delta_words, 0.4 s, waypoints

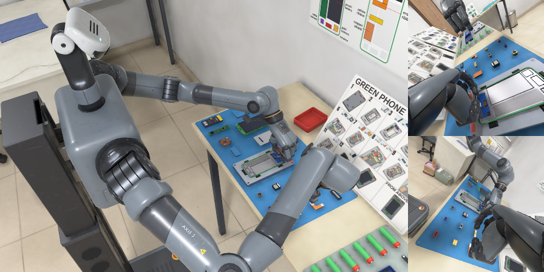R 203 872 648, 0 100 1, -27 -1 96, 9, tips 17 28 107, 25 64 109, 6 44 75, -13 40 67. L 171 957 872, -1 100 -2, -59 1 81, 1, tips 17 -34 108, 25 -59 109, 6 -44 75, -13 -40 66. Base. Camera 981, -7 69 72, 99 11 0

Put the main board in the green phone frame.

R left 1 up 1 tipaway 0 open 1t500500500i500500500m500500500r500500500 L left 1 up 7 tipaway 0 close 1t500500499i500501500m500500500r500500499 B500500500
